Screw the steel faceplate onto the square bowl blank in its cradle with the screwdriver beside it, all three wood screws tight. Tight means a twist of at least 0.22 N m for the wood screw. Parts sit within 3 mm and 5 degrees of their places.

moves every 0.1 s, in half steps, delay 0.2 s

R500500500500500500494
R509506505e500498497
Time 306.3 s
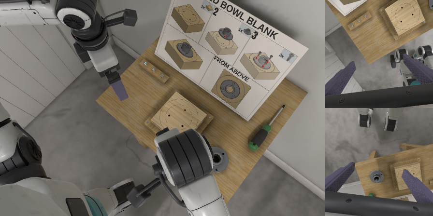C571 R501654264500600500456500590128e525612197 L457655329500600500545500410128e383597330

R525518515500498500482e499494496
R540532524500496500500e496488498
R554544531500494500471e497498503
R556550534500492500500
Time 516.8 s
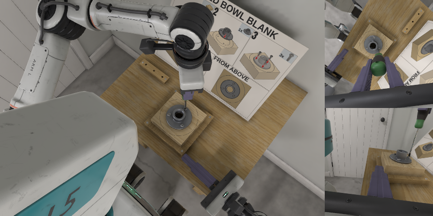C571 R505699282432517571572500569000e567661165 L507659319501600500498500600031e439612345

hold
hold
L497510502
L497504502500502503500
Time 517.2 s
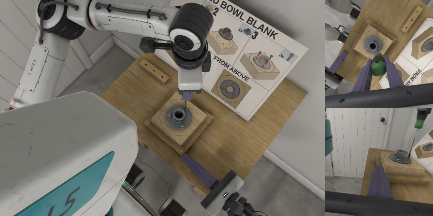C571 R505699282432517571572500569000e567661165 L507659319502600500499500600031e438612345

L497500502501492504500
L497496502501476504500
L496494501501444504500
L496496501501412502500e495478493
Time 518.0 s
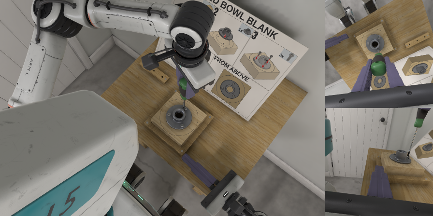C571 R505699282432517571572500569000e567661165 L506659320500600500435500576031e437608343

L500500500500400500500e493478490
L500498500500400500500
L502500499500398500500e493476487
L500500500500398500500
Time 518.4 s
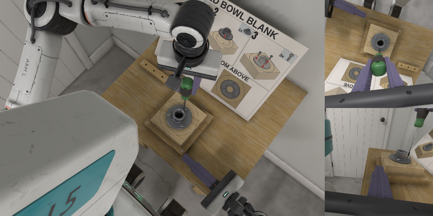C571 R505699282432517571572500569000e567661165 L506659320500600500400500508031e436603341

L498500501500398500500
L498500501500398500500e492476486
L500500500500398500500
L500498500501398502500e494472482
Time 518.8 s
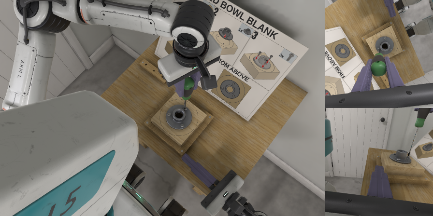C571 R505699282432517571572500569000e567661165 L507659320500600500424500435031e434598339

L500498500500398500500
L500500497500398500500e496474481
L500502497500400500500
L499500498500400500500e498474477
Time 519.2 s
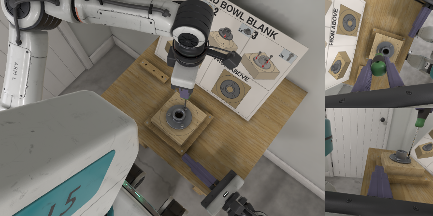C571 R505699282432517571572500569000e567661165 L506659320500600500492500400031e433593335

L500498500500398500500
L500498500500398500500e499474474
L500500500500398500500
L499500498500398500500e499488488
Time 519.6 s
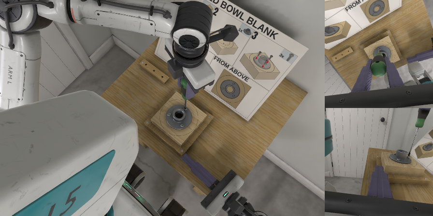C571 R505699282432517571572500569000e567661165 L506659320500600500565500424031e432587330

L499500498500400500500e501502502
L500502500500406500500
L500502500500442500500
L500502500500480500500
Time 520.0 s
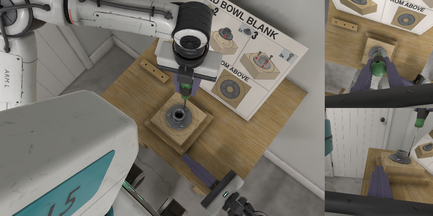C571 R505699282432517571572500569000e567661165 L506659320500600500600500490031e432585328

L500502500
hold
hold
L502504499
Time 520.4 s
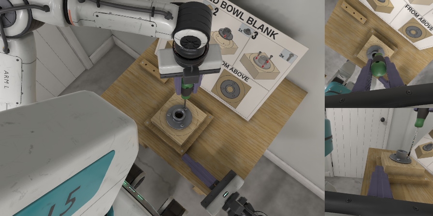C571 R505699282432517571572500569000e567661165 L506659319500600500600500508031e432585327

L504508499
L504512499
L503518500
L501520502
L501522502499510498500
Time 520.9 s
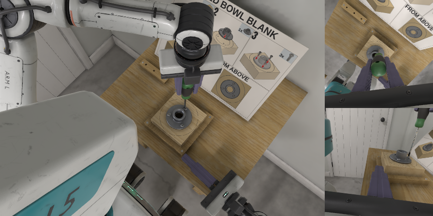C571 R505699282432517571572500569000e567661165 L507659319499600501600501508031e433585327

L501522502499546498500
L501524502499584498500
L500522503498602501500e502532530
L500518503500606503500e506528525
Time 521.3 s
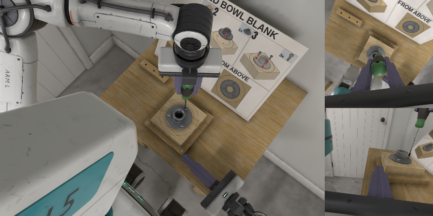C571 R505699282432517571572500569000e567661165 L507659319500600501599500485031e432586329

L498518501500608503500e504530526
L500518503498608501500e504532526
L500518503498606501500e505532524
L498518501498606501500e505532524
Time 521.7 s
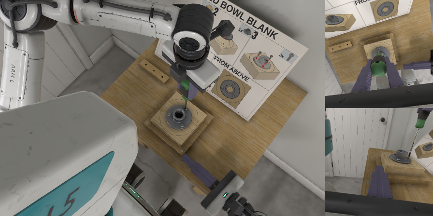C571 R505699282432517571572500569000e567661165 L507659319500600501550500413031e433593335

L498520501498606501500e505532524
L498518501498606501500e505532521
L500518500498608501500e507532520
L500518500498612501500e508534519
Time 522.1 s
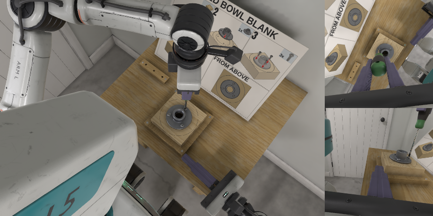C571 R505699282432517571572500569000e567661165 L507660320501600501475501403031e434599339

L500518500498612501500e507532517
L500518500498610501500e507532517
L500520500498610501500e509532516
L500520500498612501500e508532514
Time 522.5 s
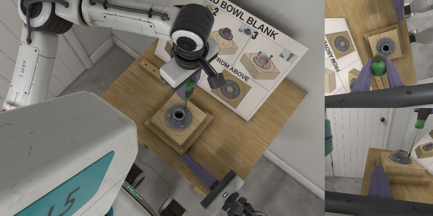C571 R505699282432517571572500569000e567661165 L507660319501600501413501451031e436604342

L500520500498612501500e508532514
L500520500498612501500e509530513
L500520500498610501500e508530511
L500520500498610501500e508532511
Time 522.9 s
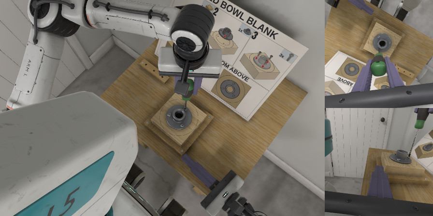C571 R505699282432517571572500569000e567661165 L507660319501600501404501528031e437608344

L500520500500612503500e509528509
L500520500500612503500e509526509
L500520500500610503500e509528509
L498520501500604503500e506526508
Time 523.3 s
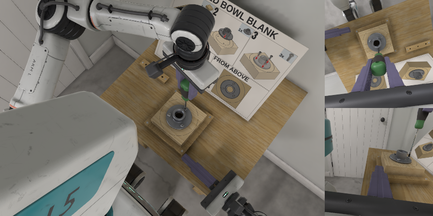C571 R505699282432517571572500569000e567661165 L507660319501600501453500589031e439613345

L498520501498566501500
L498520501498526501500
hold
hold
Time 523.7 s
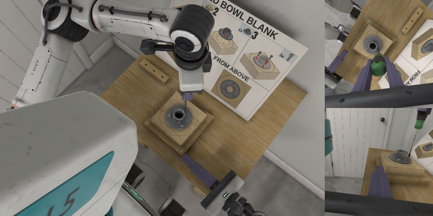C571 R505699282432517571572500569000e567661165 L507660319501600500498500600031e440615346

L501510502500506503500
L500502503500504503500
L498498501498494501500
L497494500498478501500e493476493
L498494501500444503500e489462488
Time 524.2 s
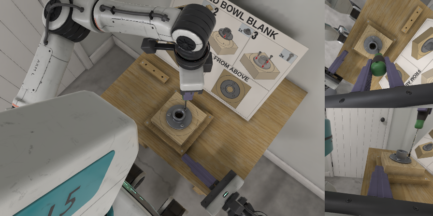C571 R505699282432517571572500569000e567661165 L507660319500600500498500600031e440615345

L498496501501412502500
L501498502500400500500e493478493
L500500500500400500500
L500500500500398500500
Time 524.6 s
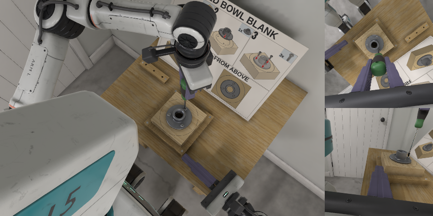C571 R505699282432517571572500569000e567661165 L507659320500600500450500587031e438609343

L500500500502398499500e491478491
L498498501500398500500
L497498500500398500500e490476490
L498500501500398500500
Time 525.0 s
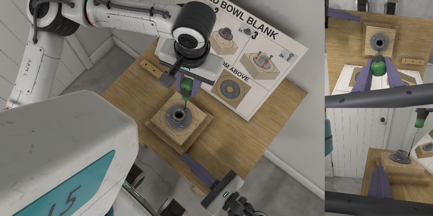C571 R505699282432517571572500569000e567661165 L507659320500600500404500527031e436604342

L500500500500400500500e493476487
L500500500500400500500
L502500499500398500500e494476485
L499500498500398500500
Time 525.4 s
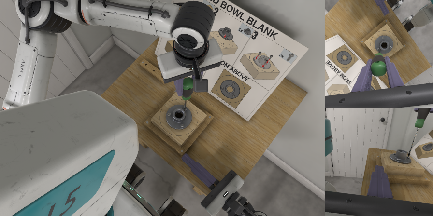C571 R505699282432517571572500569000e567661165 L507659320500600500413500451031e434599339

L499498498500398500500
L499500498500398500500
L499500498500398500500
L500500500500398500500e496476481
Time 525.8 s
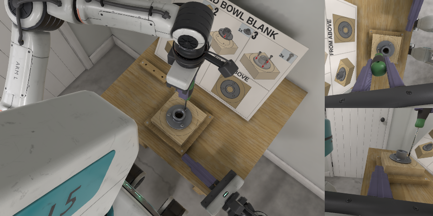C571 R505699282432517571572500569000e567661165 L507659320500600500473500404031e433595336

L500500500500400500500
L500498500500400500500e496474478
L500498500500398500500
L500498500500398500500e497474472
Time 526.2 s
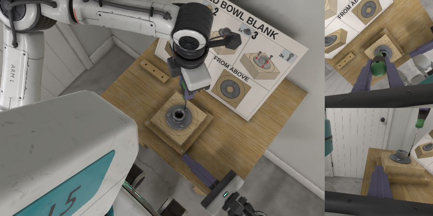C571 R505699282432517571572500569000e567661165 L507659320500600501548501412031e433590332

L500500500500398500500
L502502499500398500500e499494496
L503502500500406500500
L501502502500442500500
